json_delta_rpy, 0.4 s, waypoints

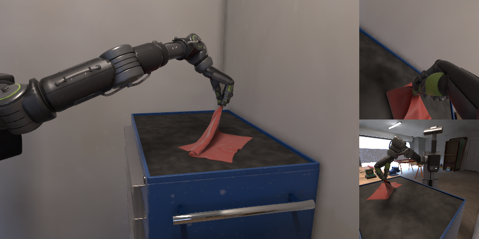R 639 -393 233, 2 -2 -100, 57 -82 3, 0, tips 16 44 113, 26 53 110, 7 57 115, -11 51 111, -28 53 98. Camera -303 -831 428, 81 53 -25, 54 -84 0

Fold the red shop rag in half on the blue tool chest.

{"arm": {"position": {"x": 12.2, "y": -47.5, "z": -13.0}, "rotation": {"roll": -4.2, "pitch": -2.5, "yaw": -1.3}, "thumb": {"thumb_x": 2.6, "thumb_y": 17.3, "thumb_z": -6.5}, "index": {"index_x": -2.7, "index_y": -6.8, "index_z": -3.3}, "middle": {"middle_x": -0.7, "middle_y": -5.9, "middle_z": -2.7}, "little": {"little_x": 0.1, "little_y": 0.7, "little_z": -0.2}}}
